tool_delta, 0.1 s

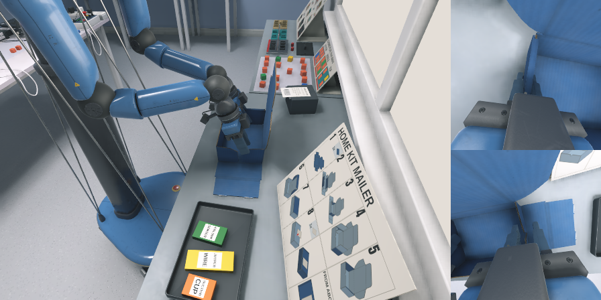R 38 585 656, 35 94 -4, -13 0 -99, 30. L 64 652 898, 52 85 -7, -14 0 -99, 14. Base. Camera 675, -3 67 74, 100 4 0

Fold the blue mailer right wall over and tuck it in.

R491541496499491500471 L493496513500501501495 B500500500
